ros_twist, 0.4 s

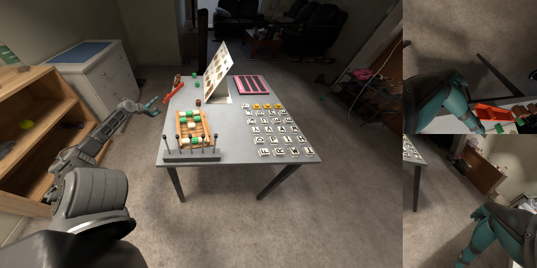R 433 -365 162, 0 0 -100, 100 0 0, 96, tips 15 -12 123, 21 106 124, 4 106 125, -13 107 122. L 276 865 2, 92 40 0, 0 -1 100, 71, tips 15 12 123, 15 -104 124, 6 -44 76, -10 -40 66. Base. Head 63 49. Camera 195 70 557, 30 59 -75, 89 -45 0

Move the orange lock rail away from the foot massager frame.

right_twist: {linear: {x: 0.000, y: 0.000, z: 0.000}, angular: {x: 0.00, y: 0.00, z: 0.00}}
right_gripper: {position: 0.096}
right_thumb: {thumb_x: 0.000, thumb_y: 0.000, thumb_z: 0.000}
right_index: {index_x: 0.000, index_y: 0.000, index_z: 0.000}
right_middle: {middle_x: 0.000, middle_y: 0.000, middle_z: 0.000}
right_ring: {ring_x: 0.000, ring_y: 0.000, ring_z: 0.000}
left_twist: {linear: {x: 0.022, y: 0.010, z: 0.000}, angular: {x: 0.00, y: 0.00, z: 0.00}}
left_gripper: {position: 0.046}
left_thumb: {thumb_x: 0.000, thumb_y: -0.043, thumb_z: 0.002}
left_index: {index_x: 0.000, index_y: 0.030, index_z: 0.001}
left_middle: {middle_x: 0.000, middle_y: 0.000, middle_z: 0.000}
left_ring: {ring_x: 0.000, ring_y: 0.000, ring_z: 0.000}
cmd_vel: {linear: {x: 0.000, y: 0.000}, angular: {z: 0.000}}
head: {pan: 0.00, tilt: 0.00}
